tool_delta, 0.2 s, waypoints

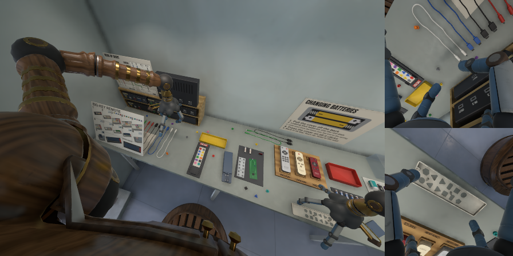R 654 787 66, 0 100 0, -86 0 50, 160, tips 0 -91 179, 145 0 157, 0 89 179, -143 0 161. L -142 649 581, -1 100 -1, -94 0 35, 60, tips 0 40 171, 146 0 158, 0 -40 171, -147 0 157. Base. Head 20 52. Camera 839, 0 78 62, 100 0 0

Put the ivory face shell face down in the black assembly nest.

R500500500500500500494t500502500i500500500m500497500r497500497 L497500499500499500501t500500500i500500500m500500500r489500485 B500500500 E499500
